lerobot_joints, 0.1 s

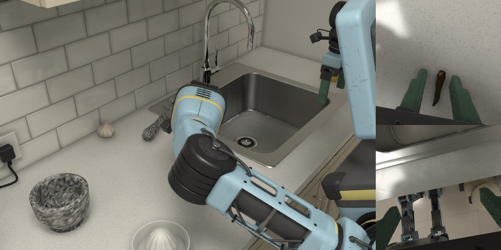R joints 149 46 -69 116 -54 115 -99, 371 -210 182, 0 0 -100, 0 -100 0, 110. L joints 150 23 -111 85 102 -91 -61, 590 169 33, 11 24 -97, 89 -45 0, 32. Torso joints 304. Camera 41 762 686, 56 -63 -54, -75 -66 -1
{"right_j1.pos": 148.6, "right_j2.pos": 46.2, "right_j3.pos": -68.7, "right_j4.pos": 115.6, "right_j5.pos": -54.4, "right_j6.pos": 115.2, "right_j7.pos": -99.0, "right_grip.pos": 100, "left_j1.pos": 149.9, "left_j2.pos": 23.2, "left_j3.pos": -110.9, "left_j4.pos": 84.7, "left_j5.pos": 101.8, "left_j6.pos": -90.7, "left_j7.pos": -60.8, "left_grip.pos": 29, "t1.pos": 303.8}

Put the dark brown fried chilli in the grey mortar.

{"right_j1.pos": 148.6, "right_j2.pos": 46.3, "right_j3.pos": -68.7, "right_j4.pos": 115.6, "right_j5.pos": -54.4, "right_j6.pos": 115.1, "right_j7.pos": -99.1, "right_grip.pos": 100, "left_j1.pos": 148.1, "left_j2.pos": 23.0, "left_j3.pos": -111.3, "left_j4.pos": 84.0, "left_j5.pos": 100.3, "left_j6.pos": -89.4, "left_j7.pos": -61.0, "left_grip.pos": 29, "t1.pos": 303.8}
